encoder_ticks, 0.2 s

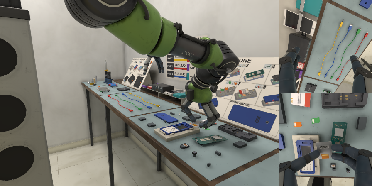R joints 12 -14 91 43 -76 75, 383 -207 47, 11 0 -99, -17 -98 -2, 25, tips 0 -22 129, 12 21 130, -12 21 130. L joints 2 48 27 -1 -115 -2, 638 238 187, 0 0 -100, -100 0 0, 126, tips 0 75 145, 12 -74 147, -12 -74 147. Torso joints 816. Base. Camera -132 -477 280, 66 72 -21, 74 -68 -2
2184,1886,3084,2534,1180,2906,25,0,-22,129,12,21,130,-12,21,130,2066,2596,2358,2035,735,2029,126,0,75,145,12,-74,147,-12,-74,147,816,0,0,2048

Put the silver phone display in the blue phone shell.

2149,1885,3081,2537,1203,2946,10,0,-19,128,12,19,129,-12,19,130,2066,2596,2359,2035,735,2029,126,0,75,145,12,-74,147,-12,-74,147,816,0,0,2048
